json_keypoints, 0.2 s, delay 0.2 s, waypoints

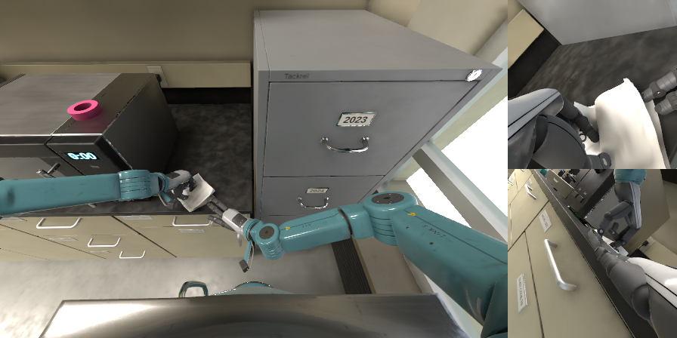R 352 86 846, 26 27 -93, 63 68 38, 31, tips 55 104 74, 27 145 95, 4 157 98. L 442 234 914, 1 0 -100, -95 32 -1, 8, tips 16 -30 123, 16 -63 124, 7 -44 71. Camera 115 -2 1449, 63 -1 -78, -2 -100 0
{"right": {"points": [321.4, 53.4, 957.5, 336.1, 68.9, 836.7, 368.6, 103.6, 856.0], "thumb": [55.3, 104.4, 73.8], "index": [26.7, 145.0, 95.0], "middle": [4.0, 156.6, 98.2]}, "left": {"points": [441.4, 233.7, 1033.9, 428.9, 238.3, 913.8, 455.6, 229.2, 914.0], "thumb": [15.6, -30.1, 122.9], "index": [15.8, -63.0, 123.6], "middle": [6.6, -43.6, 70.9]}}

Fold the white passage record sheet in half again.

{"right": {"points": [324.9, 54.3, 953.2, 340.9, 71.7, 834.2, 363.8, 96.8, 846.4], "thumb": [55.1, 104.5, 73.8], "index": [28.1, 140.1, 100.8], "middle": [5.2, 146.8, 109.8]}, "left": {"points": [439.4, 238.7, 1030.6, 426.4, 243.4, 910.5, 454.3, 234.0, 910.7], "thumb": [15.1, -29.3, 123.9], "index": [15.5, -64.0, 124.9], "middle": [6.6, -43.7, 66.9]}}
